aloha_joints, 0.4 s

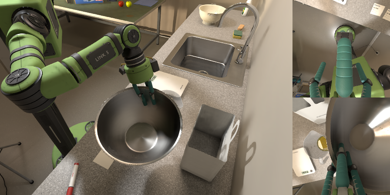R joints 42 87 -33 115 70 -96 53, 418 -483 230, 22 -30 -93, -50 -85 15, 24. L joints 123 3 -75 83 -57 109 -90, 346 -57 450, 0 0 -100, 0 -100 0, 102. Torso joints 855. Camera 274 -881 673, 22 67 -71, 95 -31 0
[2.150, 0.057, -1.302, 1.443, -1.002, 1.894, -1.577, 1.00, 0.740, 1.513, -0.574, 2.003, 1.227, -1.667, 0.928, 0.24, 0.855]

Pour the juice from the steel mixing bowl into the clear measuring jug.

[2.150, 0.059, -1.302, 1.446, -1.002, 1.894, -1.576, 1.00, 0.561, 1.583, -0.726, 1.984, 1.078, -1.461, 1.008, 0.00, 0.855]
